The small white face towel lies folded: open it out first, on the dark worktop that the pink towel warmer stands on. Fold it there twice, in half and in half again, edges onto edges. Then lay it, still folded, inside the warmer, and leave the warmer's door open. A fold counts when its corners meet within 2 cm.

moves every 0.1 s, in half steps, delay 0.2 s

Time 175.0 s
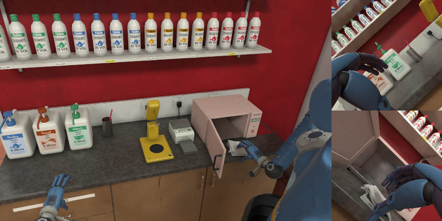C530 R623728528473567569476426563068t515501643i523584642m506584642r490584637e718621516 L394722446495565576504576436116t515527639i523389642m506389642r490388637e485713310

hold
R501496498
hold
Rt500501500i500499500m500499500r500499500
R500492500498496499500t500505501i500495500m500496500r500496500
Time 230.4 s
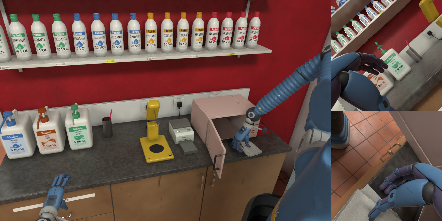C530 R633729544536592511412538472046t515511644i523572642m506572642r489572638e694570517 L393722446495565576504576436116t515527639i523389642m506389642r490388637e485714310

R516500502
R518494503
R516494502501500503500
R516492502499500508500
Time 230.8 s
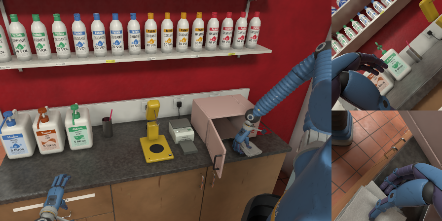C530 R636731545539591512413540473046t515511644i523572642m506572642r489572638e693570518 L394721446495565576504576436116t515527639i523389642m506389642r490388637e485714310

R514490503496500516500
R514488501495500519500e564532478
R514490501495500519500e560532478
R513490501494500515500e552534482
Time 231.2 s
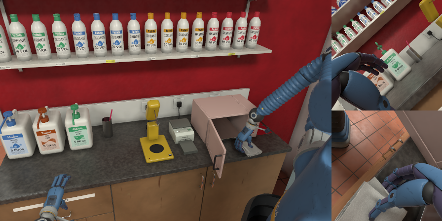C530 R638730546530595510409531472046t515511644i523572642m506572642r489572638e704573513 L394721446495565576504576436116t515527639i523389642m506389642r490388637e485714310

R508494501496500511500e537528489
Re519516495 L499498497
R501496496
hold
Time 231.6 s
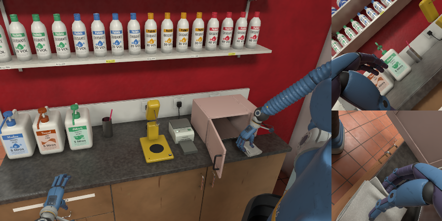C530 R640729547522597507407523471046t515511644i523572642m506572642r489572638e712577510 L394721446495565576504576436116t515527639i523389642m506389642r490388637e485714310

hold
hold
R503496499t500501500i500498500m500498500r500498500
Rt500504500i500495500m500495500r500495500
R501496498499500502500i500495500r500495500 L501496498
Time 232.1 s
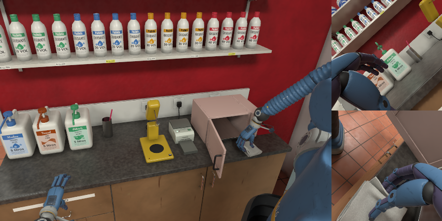C530 R640729547522597507407523471046t515511644i523572642m506572642r489572638e712577510 L394721446495565576504576436116t515527639i523389642m506389642r490388637e485714310

R501494496t500504500i500495500m500495500r500495500
R501494496501500503500t500505500i500495500m500495500r500495500
R501494498500500504500t500505500i500495500m500495500r500495500
R501496498t500505500i500495500m500495500r500495500
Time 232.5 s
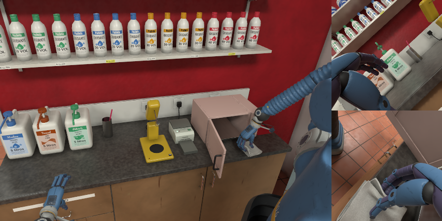C530 R640729547521598506407522471036t515515644i523566642m506567642r489567638e713578509 L394721446495565576504576436116t515527639i523389642m506389642r490388637e485714310

R501496498499500502500t500505500i500495500m500495500r500495500
R501496496499500502500t500505500i500495500m500495500r500495500
Rt500505500i500495500m500495500r500495500
R503496499499500504500t500505500i500495500m500495500r500495500
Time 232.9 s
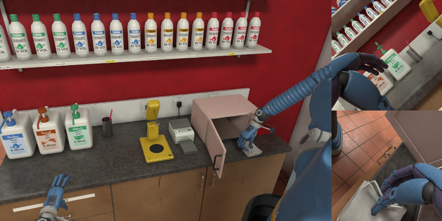C530 R640729547519598506406520471023t515522644i523560642m506560642r489560638e715579508 L394721446495565576504576436116t515527639i523389642m506389642r490388637e485714310

R503494499t500505500i500495500m500495500r500495500
Rt500505500i500495500m500495500r500495500
R501496498499500502500i500495500m500495500r500495500
R501496498t500504500i500494500m500495500r500495500
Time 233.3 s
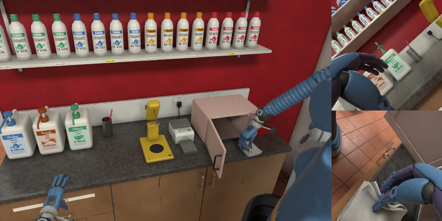C530 R640729547517598505406518471011t515528644i523554642m506554642r489554638e716579508 L394721446495565576504576436116t515527639i523389642m506389642r490388637e485714310

R501496496501500503500i500494500m500494500r500495500
R501496496501500503500t500504499i500494499m500494499r500495500
Rt500499500i500493499m500494499r500494500
Ri499493499m500493499r500495500
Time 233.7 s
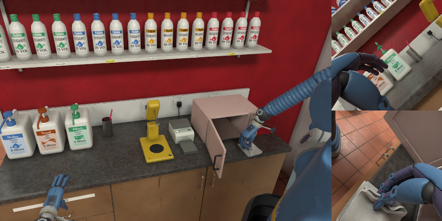C530 R640729547516599505406516471005t515529644i524549643m506549643r489548638e717580507 L393721446495565576504576436116t515527639i523389642m506389642r490388637e485714310

Rt500504500i498496498m499497499
Rt501511500i498496497m499498498
Rt501515499i498495496m499498497
hold
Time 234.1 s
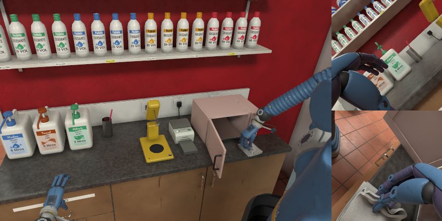C530 R640729547515599505406516471004t514526644i523545643m506545643r489542638e717580507 L393721446495565576504576436116t515527639i523389642m506389642r490388637e485714310

hold
R503490499499500502500
R506484500
R512476502499500504500
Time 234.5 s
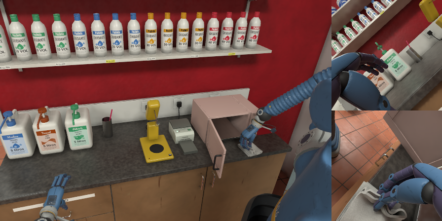C530 R640728547515599505406515470003t514529644i523547643m506547643r489542638e718580507 L393721446495565576504576436116t515527639i523389642m506389642r490388637e485714310

R516468502497500507500
R519462505498500510500
R518462503499500508500
R514470503498500506500
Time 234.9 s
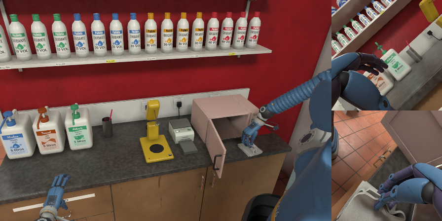C530 R642723548510599503405511470003t514529644i524547643m506547643r489542638e723579502 L394721446495565576504576436116t515527639i523389642m506389642r490388637e485714310

R510478502499500504500
L501498498
R503492499499500502500
hold
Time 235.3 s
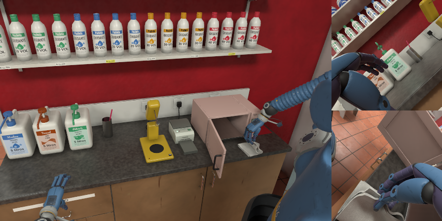C530 R644719549507600503405508470003t514529644i524547643m506547643r489542638e725578499 L394721446495565576504576436116t515527639i523389642m506389642r490388637e485714310

hold
hold
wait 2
R509494499
R518492503499500504500
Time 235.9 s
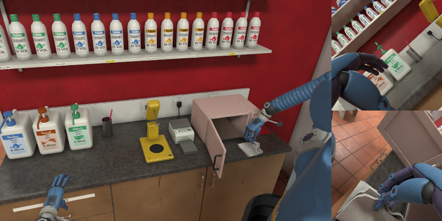C530 R645719549507600502405507470003t514529644i524547643m506547643r489542638e726578499 L394721446495565576504576436116t515527639i523389642m506389642r490388637e485714310

R531488508497500507500
R544486513498500510500i498492497
R554486517498500510500 L501496498
R555490517498500512500
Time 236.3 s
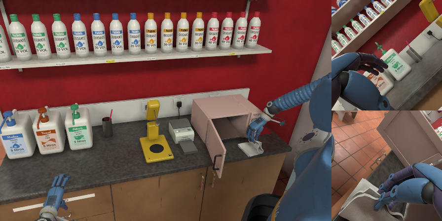C530 R650717551502600501405502470003t514529644i524547643m506547643r489542638e730580495 L394721446495565576504576436116t515527639i523389642m506389642r490388637e485714310

R552498516495500513500t501512500e529536486
R549508517496500511500e525542490
R547518516498500512500e518542498
R546524514498500512500e512540502
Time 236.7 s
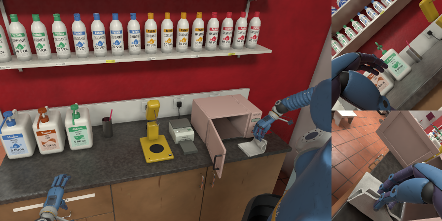C530 R661717555493600498405493470003t514529644i524547643m506548643r489542638e736585491 L393721446495564576504576436116t515527639i523389642m506389642r490388637e485713311

R539522511496500509500e508536507
R531522508497500507500
R528522506498500506500
R526524506500500506500
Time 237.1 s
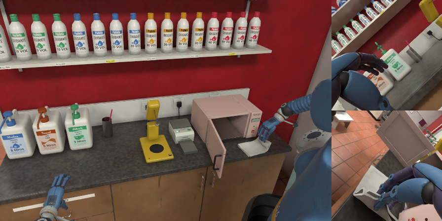C530 R667722557486599495406486470003t514530644i524547643m506548643r489542638e739591491 L394721446495565576504576436116t515527639i523389642m506389642r490388637e485714311

R522524504500500506500
R518520503
R516514502499500502500
R510508502499500502500
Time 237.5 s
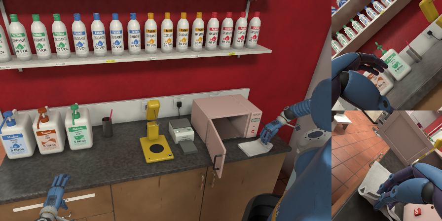C530 R673728559482598494406481471003t514530644i524547643m506548643r489542638e739597492 L393721446495565576504576436116t515527639i523389642m506389642r490388637e485713311

hold
R503498497
hold
R501496496
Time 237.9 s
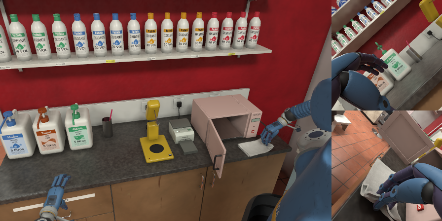C530 R674730560481598494407480471003t514530644i524547643m506548643r489542638e739598493 L393721446495565576504576436116t515527639i523389642m506389642r490388637e485713311

hold
Rt501509500i498495497m500497498r500502500
Rt501499500i499505498m500507499r500510500
Rt501488500i500517499m500517499r500523500
Rt501483500i500519499m500518499r500520500
Rt500484500i500517500m500515500r500511499
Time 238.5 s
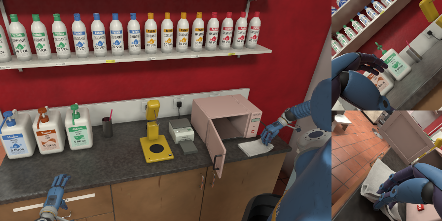C530 R674730560481598494407480471006t514530644i523550642m506552642r489548638e739598493 L393721446495565576504576436116t515527639i523389642m506389642r490388637e485713311

Rt500493500i499508500m500507500r500508500
Rr500506500
R503496499
hold
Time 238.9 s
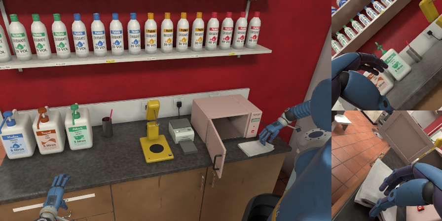C530 R674730560481598494407480471041t515513645i523569642m506569642r489566637e739598493 L393721446495565576504576436116t515527639i523389642m506389642r490388637e485713311

R503496497
R503496497
R505496498
R504496500
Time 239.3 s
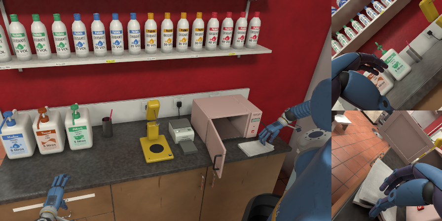C530 R674730560481598494407480471041t515513645i522569642m506569642r489570638e739598493 L393721446495565576504576436116t515527639i523389642m506389642r490388637e485713311

R506496500
R509496499501500496500
R514496501504500489500
R518496503505500483500
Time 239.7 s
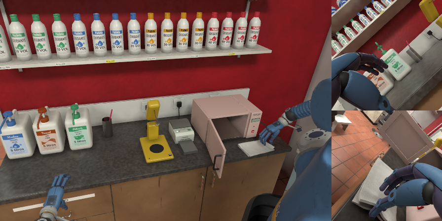C530 R676730560481598494406480471041t515513645i522569642m506569642r489570638e739598493 L393721446495565576504576436116t515527639i523389642m506389642r490388637e485713311

R520496504505500481500
R521498502507500481500
R520498504507500481500
R520496504505500483500
